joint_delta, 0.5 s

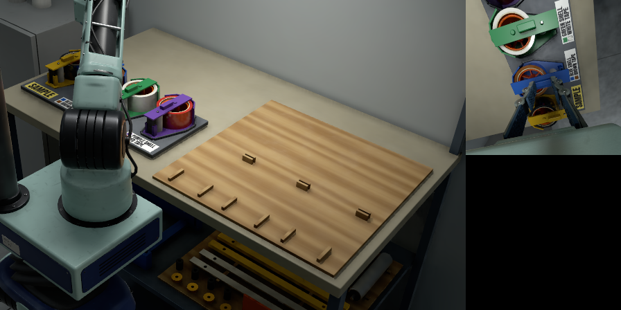R joints -39 54 17 56 -14 72 -35, 469 477 113, -1 0 -100, -100 1 1, 37. Torso joints 354. Base. Camera -630 -768 954, 67 47 -57, 61 -79 7

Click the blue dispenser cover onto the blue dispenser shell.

R501506499502499492500463 B500500500
